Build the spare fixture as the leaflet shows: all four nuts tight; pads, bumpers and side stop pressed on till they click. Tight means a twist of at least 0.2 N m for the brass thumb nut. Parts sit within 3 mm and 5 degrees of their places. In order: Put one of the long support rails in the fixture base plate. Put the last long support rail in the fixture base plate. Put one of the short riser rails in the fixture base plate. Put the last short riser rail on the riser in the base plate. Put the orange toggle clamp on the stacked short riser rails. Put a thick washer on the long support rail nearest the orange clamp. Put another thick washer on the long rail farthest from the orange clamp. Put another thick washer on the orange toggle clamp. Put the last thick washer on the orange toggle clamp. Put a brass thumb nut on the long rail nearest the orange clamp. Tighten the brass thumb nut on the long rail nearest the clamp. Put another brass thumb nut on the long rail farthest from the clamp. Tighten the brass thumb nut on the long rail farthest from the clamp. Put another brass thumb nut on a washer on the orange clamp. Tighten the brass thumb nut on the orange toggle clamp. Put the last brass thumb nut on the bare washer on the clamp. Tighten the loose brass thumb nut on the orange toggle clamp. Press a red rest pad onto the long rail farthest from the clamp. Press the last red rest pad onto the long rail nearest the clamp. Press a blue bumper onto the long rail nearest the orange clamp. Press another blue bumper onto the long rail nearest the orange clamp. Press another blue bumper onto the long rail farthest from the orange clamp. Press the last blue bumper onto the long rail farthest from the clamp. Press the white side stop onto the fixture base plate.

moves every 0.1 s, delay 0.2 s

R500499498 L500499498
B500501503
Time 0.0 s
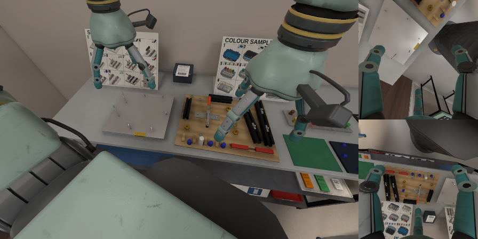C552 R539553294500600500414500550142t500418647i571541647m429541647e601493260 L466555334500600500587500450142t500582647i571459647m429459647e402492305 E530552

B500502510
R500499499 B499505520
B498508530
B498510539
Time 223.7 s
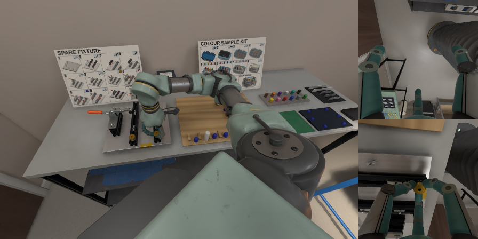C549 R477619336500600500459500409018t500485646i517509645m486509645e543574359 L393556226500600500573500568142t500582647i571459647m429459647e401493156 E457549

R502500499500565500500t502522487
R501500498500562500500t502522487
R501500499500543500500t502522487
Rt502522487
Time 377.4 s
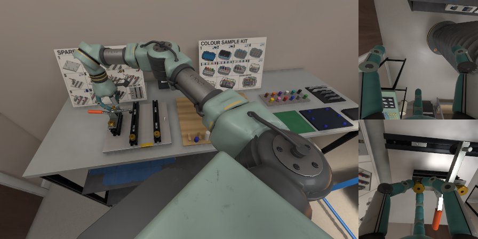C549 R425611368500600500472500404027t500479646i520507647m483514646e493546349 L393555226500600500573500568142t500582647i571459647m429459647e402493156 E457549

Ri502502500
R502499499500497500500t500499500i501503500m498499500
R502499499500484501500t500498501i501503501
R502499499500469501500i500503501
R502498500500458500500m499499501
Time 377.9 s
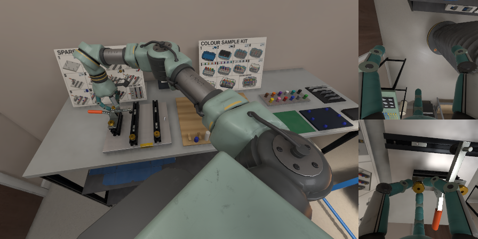C549 R425611368500600500473500404029t500478646i521509646m481514646e493546349 L393555226500600500573500568142t500582647i571459647m429459647e402493156 E457549

R502498500500455500500t500499500
R501498500500454500500m499499500
R502499500500457500500t500505500i496498500m503497500
R502499499500470500500t500505500i495498500m504497500
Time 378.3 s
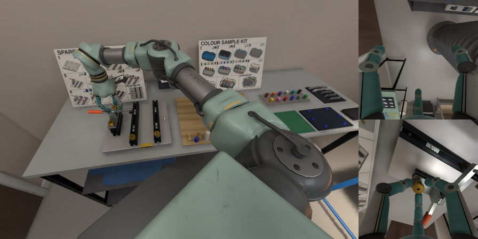C549 R425611368500600500518500402032t500476647i521512647m479513647e493545349 L393555226500600500573500568142t500582647i571459647m429459647e402493156 E457549

Rt500505500i495498500m504497500
Rt500505500i495497500m505497500
Rt500503500i499500500m505497500
Rt500505497i492496496m508496496
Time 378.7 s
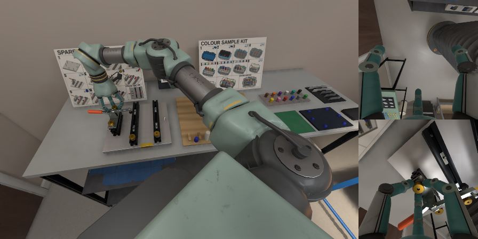C549 R425611368500600500556500417023t500481647i517510647m483510647e493544348 L393555226500600500573500568142t500582647i571459647m429459647e402493156 E457549

Rt500515492i480489488m519489488
Rt500519489i476486484m523487484
Ri477487485
Rt500517491
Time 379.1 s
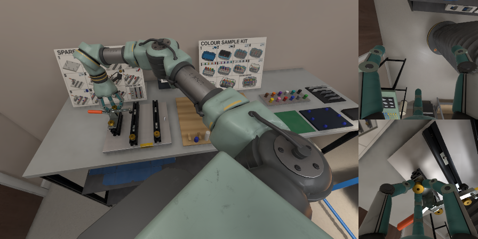C549 R425611367500600500555500417019t500483646i516509646m485509646e493544348 L393555226500600500573500568142t500582647i571459647m429459647e402493156 E457549

Rt500517491m523486485
Rt500518490i476488485m523486484
R502497500500501501500
R501497500500507501500t500519490i475487484m524485483
R501497499500513500500i474487483m525485482
R502497499500518500500t500520489m525484482
R502497500500520500500t500522487i470486479m527482479
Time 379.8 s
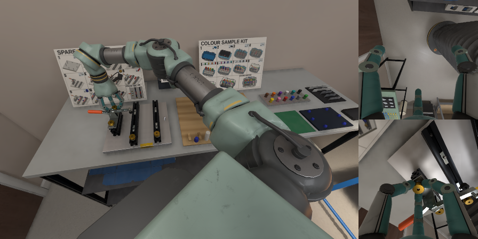C549 R425611367500600500549500413019t500484646i516508646m485510646e493544348 L393555226500600500573500568142t500582647i571459647m429459647e402493155 E457549

R502497500500520500500t500524486i468485477m528480477
R502497500500520500500m527479477
R502497500501520500500i468486477m526477477
R502497500500520500500i467486477m524476478
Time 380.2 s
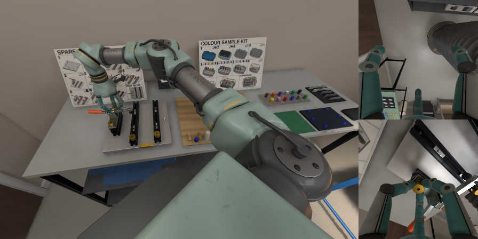C549 R425611367500600500526500404018t500484646i516507646m488512646e493545348 L393555226500600500573500568142t500582647i571459647m429459647e402493155 E457549

R502497500500520501500
R502497500500520501500
R503497500500520500500i466488477m523474478
R503497500500520500500
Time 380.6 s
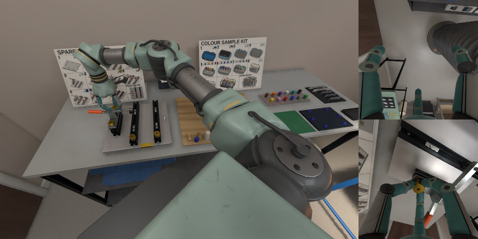C549 R425611367500600500505500400018t500484646i517507646m489512645e493545348 L393555226500600500573500568142t500582647i571459647m429459647e402493155 E457549

R502497499500520500500i466489477m522473478
R502497499500519500500
R503497499500513500500t501524486m521472478
R503497499500507500500
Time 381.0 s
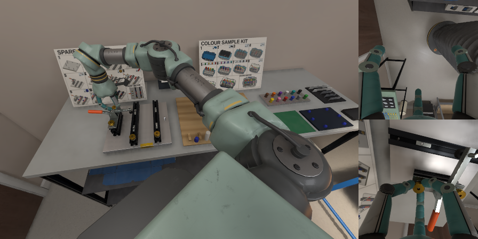C549 R425611368500600500481500402018t500483646i517507646m489512645e493546349 L393555226500600500573500568142t500582647i571459647m429459647e402493155 E457549

Rt501524486i465490477m520471478
hold
Rt501524485m520470477
hold
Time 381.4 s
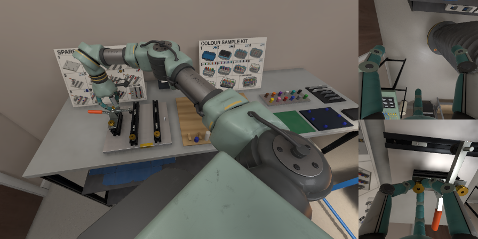C549 R425611367500600500473500404018t500483646i516508646m489512645e493546349 L393555226500600500573500568142t500582647i571459647m429459647e402493155 E457549

hold
Rt501525485i468488478m520470477
hold
hold
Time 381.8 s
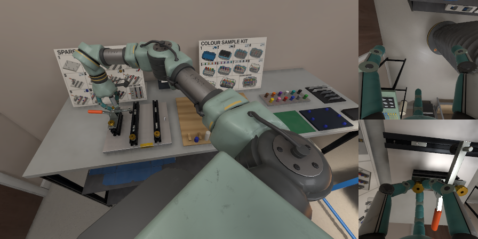C549 R425611367500600500473500404018t500482646i514509646m488511645e493546349 L393555226500600500573500568142t500582647i571459647m429459647e402493155 E457549

Rt501521489i475489484m518475482
Rt500508496i489496495m507489495
Rt500499500i500501500m499500500
Rt500498500i501501500m498501500
Rt500497500i502502500m497501500
R502499500t500497499i503502499m497500499
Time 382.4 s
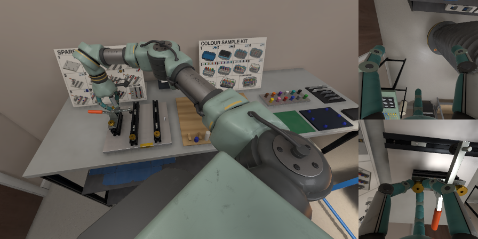C549 R425611367500600500472500404023t500480646i516510646m486513646e493546349 L393555226500600500573500568142t500582647i571459647m429459647e402493155 E457549

Rt500497500m498500499
Rt500499500i502501500
R501499499
R502491499i502501501
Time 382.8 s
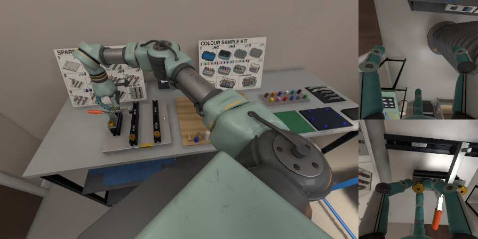C549 R425611368500600500472500404028t500477646i518511645m483514646e493546349 L393555226500600500573500568142t500582647i571459647m429459647e402493156 E457549

R504480499
R513470498500498501500m499500500
R524465496500497501500t500499500i501501500m497499500
R541468494500496500500m497499501
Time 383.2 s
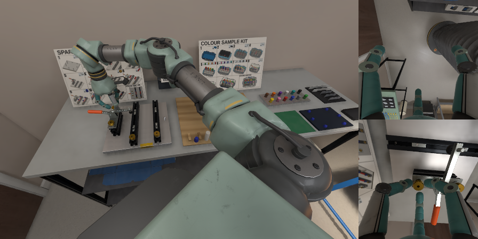C549 R426605367500600500473500404029t500477646i520512646m483514645e495542349 L393555226500600500573500568142t500582647i571459647m429459647e402493155 E457549

R553472493500495500500i501500500m497499501
R562481492499495500500t500499501e560492520
R565488491499495500500t500495500i504502500m496501500
R566495490499495499500t500492500i507504500m493504500
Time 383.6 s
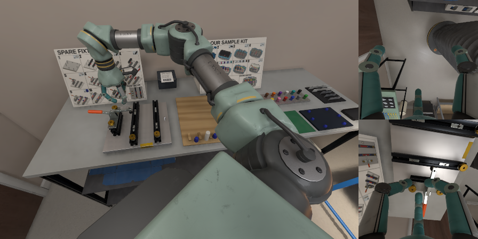C549 R442595365499600501478500402032t500476646i520512646m480512646e513535357 L393555226500600500573500568142t500582647i571459647m429459647e402493156 E457549

R566497489500495499500
R566500489500496499500
R566503489499496500500m498501500
R565504490499496500500
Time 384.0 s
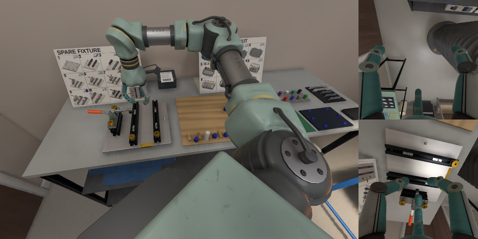C549 R463594362500600501484501401046t500469646i526515646m474516646e531535360 L393555226500600500573500568142t500582647i571459647m429459647e402493155 E457549

R565505490499495500500
R565506490500495499500
R564507490500496499500
R564508489499496499500
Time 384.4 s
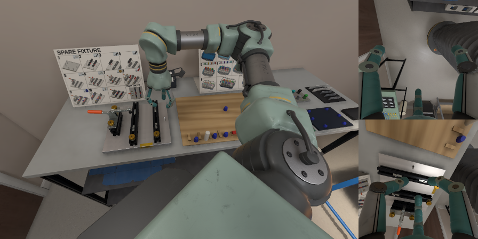C549 R487596359499600500489500401048t500468646i527516646m473516646e555537359 L393555226500600500573500568142t500582647i571459647m429459647e402493156 E457549

R563509490499496499500
R564510490500496500500
R564511490500496500500
R564512489500496500500
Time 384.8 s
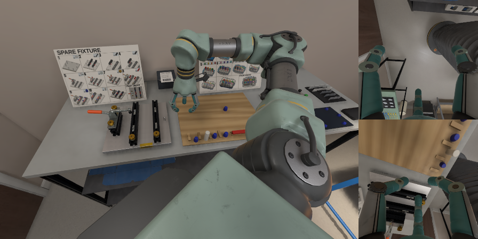C549 R513600355500600500495500400048t500468646i527516646m472516646e584543350 L393555226500600500573500568142t500582647i571459647m429459647e401493156 E457549

R563513490500495499500
R563514490500495499500
R562515490500495499500e547523449
R562515490500496499500e542524446
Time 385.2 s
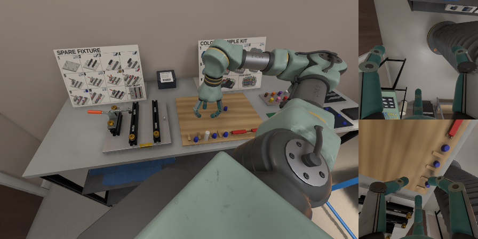C549 R533604352499600500500500400048t500468646i527516646m472516646e600549339 L393555226500600500573500568142t500582647i571459647m429459647e401493156 E457549

R560516490500496499500
R557517490500496500500
R552518490500496499500
R544517492500496499500
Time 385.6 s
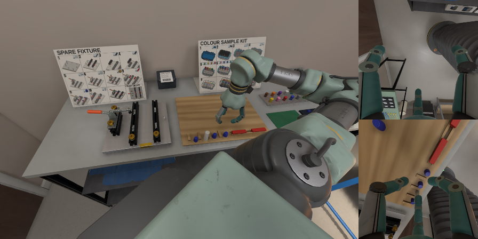C549 R556610349499600500506500400048t500468646i527516646m472516646e616558319 L393555226500600500573500568142t500582647i571459647m429459647e401493156 E457549

R536516494500496499500
R526514495500497500500
R517513496501497500500
R509508497
